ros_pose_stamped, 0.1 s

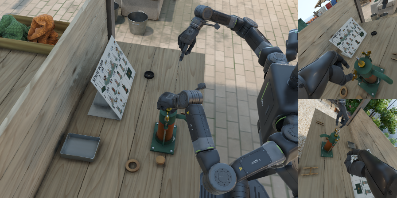R 448 -308 1101, 5 7 -100, 53 84 9, 0, tips 33 78 94, 29 110 121, 5 40 64, -10 38 58, -22 38 55. L 493 55 1051, 0 -16 -99, -82 56 -9, 9, tips 15 -30 125, 15 -64 125, 6 -43 74, -10 -40 66, -21 -39 60. Base. Camera 492 947 2000, 7 -70 -71, -99 -16 6
right_pose: {position: {x: 0.4475, y: -0.3080, z: 1.1015}, orientation: {x: 0.276, y: 0.960, z: 0.041, w: 0.013}}
right_gripper: {position: 0.0000}
right_thumb: {thumb_x: 0.0326, thumb_y: 0.0781, thumb_z: 0.0945}
right_index: {index_x: 0.0287, index_y: 0.1100, index_z: 0.1215}
right_middle: {middle_x: 0.0052, middle_y: 0.0397, middle_z: 0.0644}
right_ring: {ring_x: -0.0101, ring_y: 0.0379, ring_z: 0.0584}
right_little: {little_x: -0.0222, little_y: 0.0377, little_z: 0.0548}
left_pose: {position: {x: 0.4935, y: 0.0549, z: 1.0512}, orientation: {x: 0.464, y: -0.882, z: 0.070, w: 0.037}}
left_gripper: {position: 0.0091}
left_thumb: {thumb_x: 0.0151, thumb_y: -0.0297, thumb_z: 0.1246}
left_index: {index_x: 0.0152, index_y: -0.0640, index_z: 0.1255}
left_middle: {middle_x: 0.0064, middle_y: -0.0435, middle_z: 0.0743}
left_ring: {ring_x: -0.0097, ring_y: -0.0405, ring_z: 0.0662}
left_little: {little_x: -0.0214, little_y: -0.0392, little_z: 0.0597}
base: {forward: 0.0000, left: 0.0000, turn_left: 0.000}

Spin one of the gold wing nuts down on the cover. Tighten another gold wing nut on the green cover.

right_pose: {position: {x: 0.4476, y: -0.3081, z: 1.1015}, orientation: {x: 0.276, y: 0.960, z: 0.041, w: 0.013}}
right_thumb: {thumb_x: 0.0330, thumb_y: 0.0782, thumb_z: 0.0952}
right_index: {index_x: 0.0286, index_y: 0.1101, index_z: 0.1214}
right_middle: {middle_x: 0.0051, middle_y: 0.0399, middle_z: 0.0652}
right_ring: {ring_x: -0.0101, ring_y: 0.0379, ring_z: 0.0582}
right_little: {little_x: -0.0225, little_y: 0.0373, little_z: 0.0552}
left_pose: {position: {x: 0.4932, y: 0.0560, z: 1.0401}, orientation: {x: 0.464, y: -0.882, z: 0.070, w: 0.037}}
left_gripper: {position: 0.0098}
left_thumb: {thumb_x: 0.0152, thumb_y: -0.0297, thumb_z: 0.1246}
left_index: {index_x: 0.0150, index_y: -0.0645, index_z: 0.1255}
left_middle: {middle_x: 0.0063, middle_y: -0.0434, middle_z: 0.0743}
left_ring: {ring_x: -0.0098, ring_y: -0.0402, ring_z: 0.0660}
left_little: {little_x: -0.0215, little_y: -0.0396, little_z: 0.0595}
base: {forward: 0.0001, left: 0.0001, turn_left: 0.000}
